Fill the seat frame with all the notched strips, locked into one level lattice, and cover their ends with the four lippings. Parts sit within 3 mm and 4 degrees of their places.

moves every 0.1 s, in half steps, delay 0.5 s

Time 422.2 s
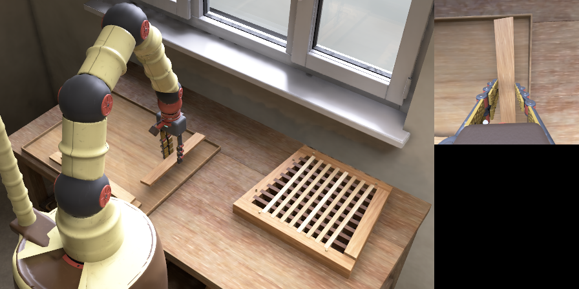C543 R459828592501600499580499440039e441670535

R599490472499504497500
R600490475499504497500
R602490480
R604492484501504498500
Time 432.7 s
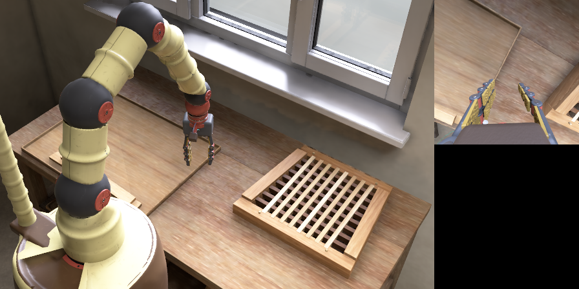C543 R478821578501600499600499490057e451665525

R395494506501470503500
R397494507501470503500
R398496508501472503500
R396496509501472503500
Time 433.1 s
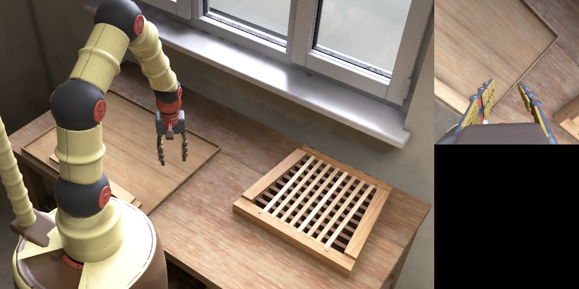C543 R455820579501600499599499512057e439662526

R394496508499470502500
R393496505499470502500
R396496504501472503500
R398496505501472503500
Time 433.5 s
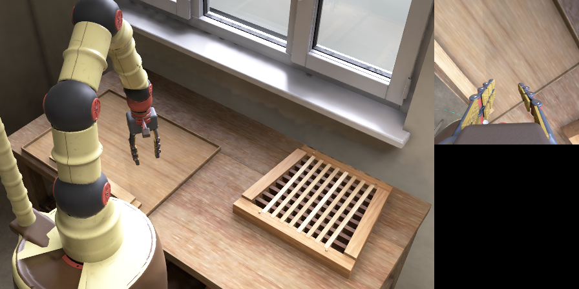C543 R433820581501600500594499533057e427660526

R403494508501472503500
R406496510501474503500
R411498511501476503500
R422510508501478503500
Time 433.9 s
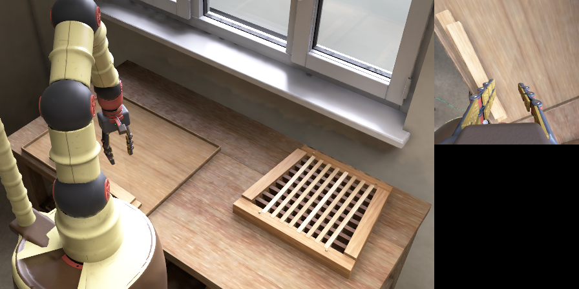C543 R410820582502600499585499552057e415660528

R435522504501482503500
R459536499499488502500
R478544501
R495546501501498503500
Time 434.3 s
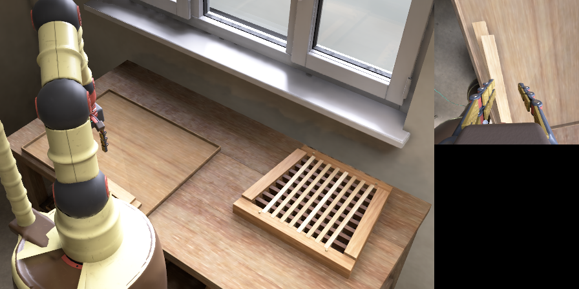C543 R389820583502600500573499568057e404661528

R500540500
R502530497
R500522496
R499516497
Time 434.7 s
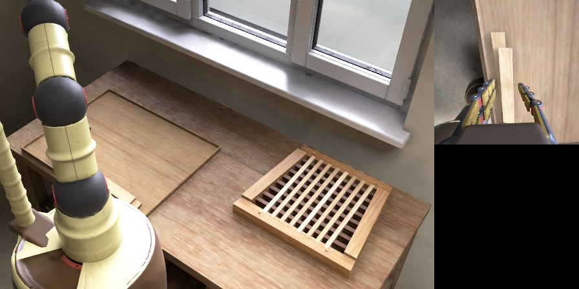C543 R377826584502600499565499576057e396666531

R499510497
hold
hold
hold
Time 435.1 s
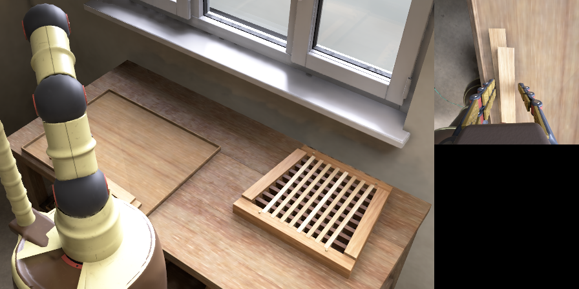C543 R377834585501600500564500577057e394672536

hold
R501498498
hold
hold
hold
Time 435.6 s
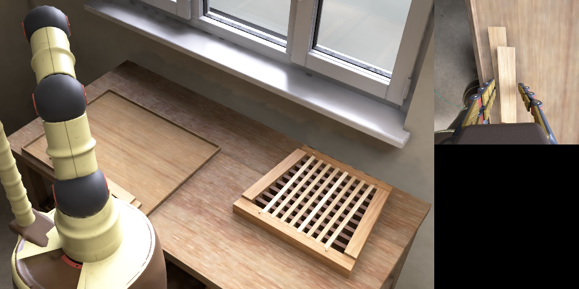C543 R377837584500600500564500577057e394674538

hold
hold
R502496497
hold
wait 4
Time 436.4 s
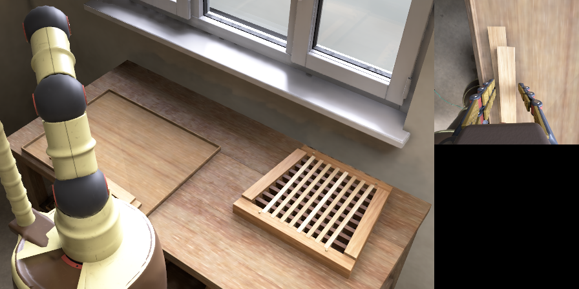C543 R377837585500600500564500577057e394674538

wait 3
R502498497
R502500497
R504500498
R503500499
R500500500
hold
R499498497
hold
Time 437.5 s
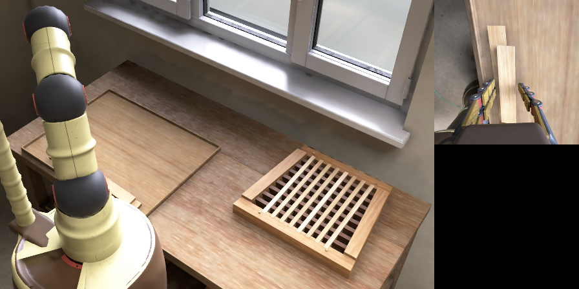C543 R377837584500600500564500577057e394674538

hold
hold
hold
hold
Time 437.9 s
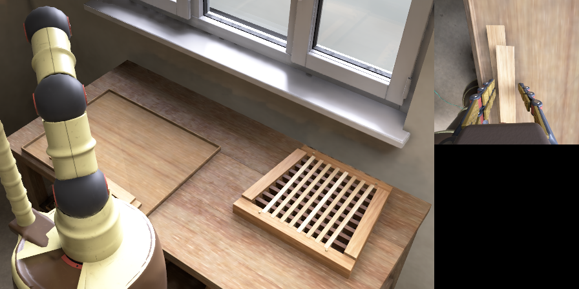C543 R377838585500600500564500576057e394675538

hold
R501498498500500500474
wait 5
R501498498
hold
hold
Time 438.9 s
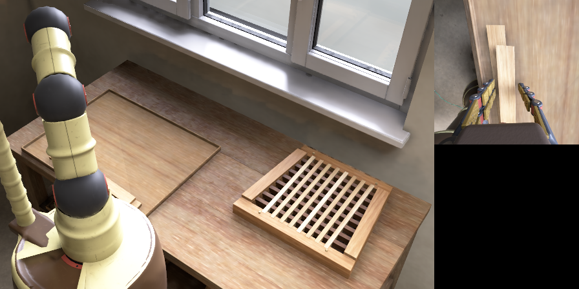C543 R377838585500600500564500577056e394675539

hold
hold
R501498498501500498490
hold
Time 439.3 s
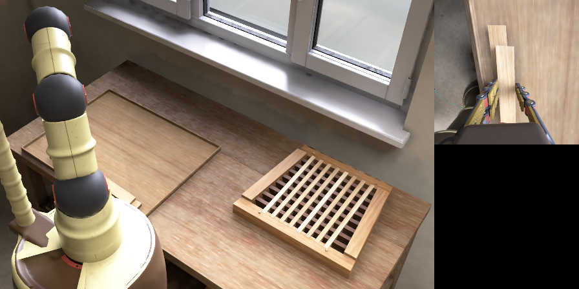C543 R377838585500600500564500576039e394675539

hold
hold
hold
hold
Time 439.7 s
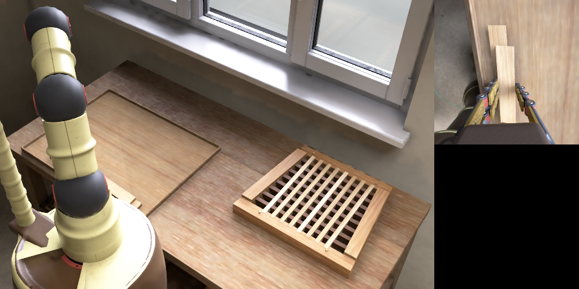C543 R377838585500600500564500576039e394675539

hold
R501494498
R501490498
R501482498
R500474496
R502468497
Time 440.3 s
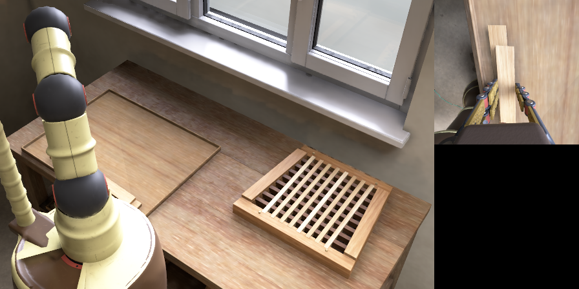C543 R377838585500600500564500576039e394675539

R501466498
R501466498
R501470498
R501476498
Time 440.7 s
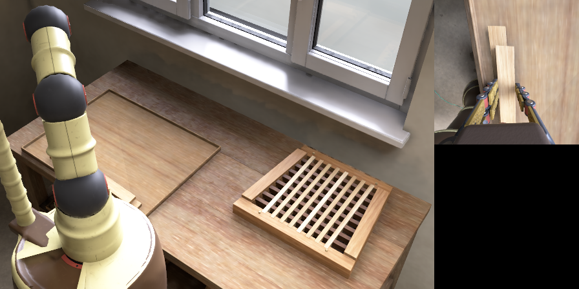C543 R378836585501600500564499576039e394674538

R501482498
R499484497
R499488497
R499492497
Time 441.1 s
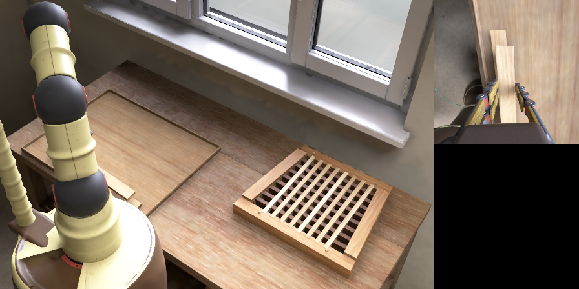C543 R378829585501600500564499576039e395670535

hold
hold
hold
hold
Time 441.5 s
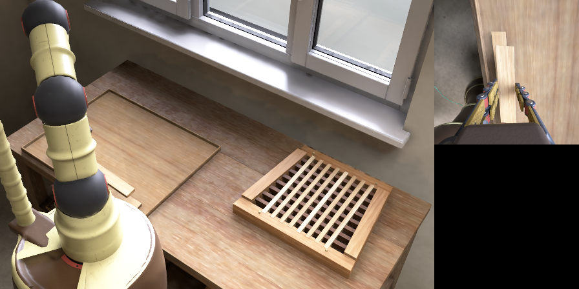C543 R378827585501600500564499576039e396667533

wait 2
R501490498
R501482498
R505472499
R512468495
R525470496
R541476496
R559484497
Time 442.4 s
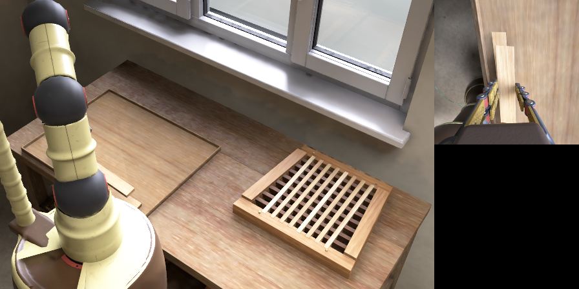C543 R378826585501600500564500576039e396667532

R573488498
R588494496
R600496495
R603498497499498497500
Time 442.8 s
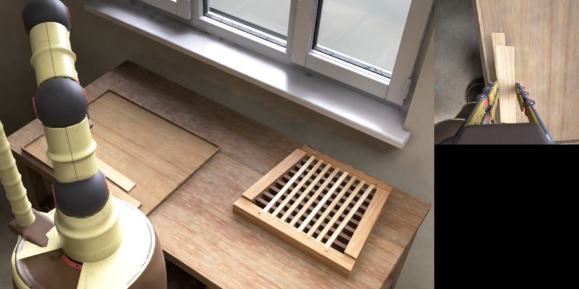C543 R380821585501600500564499576039e398663529

R604498500
R604498500
R607496499
R608494500
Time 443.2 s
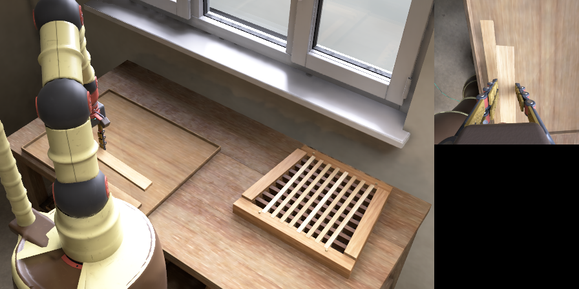C543 R395819584500600500564500577039e407661528

R608494500
R611496500
R611496500499498497500
R607496502
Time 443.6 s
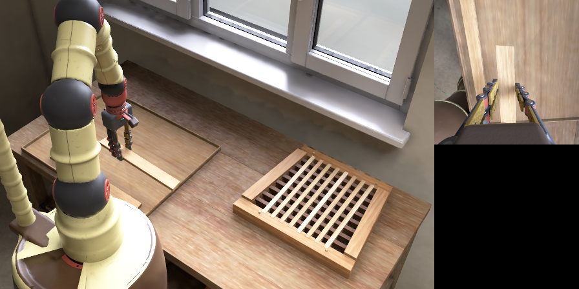C543 R417819585500600500564500577039e418661529

R606496504
R605496503
R605494503
R602496499
